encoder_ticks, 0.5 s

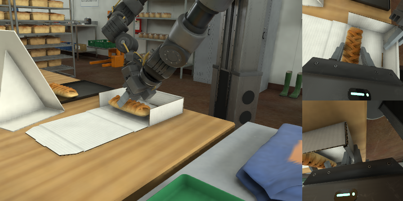R joints 46 6 -86 83 -60 -18 31, 325 80 28, -25 44 -86, -87 -50 0, 9. L joints 58 48 -123 105 8 -15 -122, 421 184 44, 34 -61 -72, -87 -50 1, 50. Torso joints 886. Base. Camera 611 986 305, -31 -90 -30, -95 31 3
2571,2120,1066,2991,1362,1839,2395,9,2712,2592,649,3241,2136,1881,660,50,886,0,0,2048

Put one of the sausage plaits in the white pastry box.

2571,2119,1066,2991,1362,1839,2395,0,2696,2582,651,3216,2145,1889,656,65,886,0,0,2048
